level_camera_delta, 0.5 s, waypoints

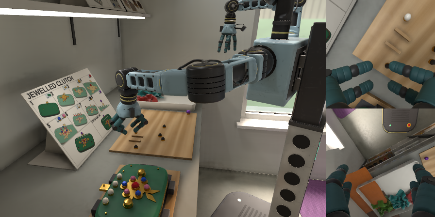R 362 149 1308, 0 100 0, -62 0 -78, 112, tips 19 -66 131, 19 66 131, -19 66 131, -19 -66 131. L -130 399 773, -6 99 12, 91 0 42, 23, tips 19 20 109, 19 -19 109, -19 -20 109, -19 20 109. Base. Camera 476, 0 36 93, 100 0 0

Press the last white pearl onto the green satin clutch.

R500500500500500500500 L504538632501510500501t500500500i500500500m500500500r500500500 B500500500
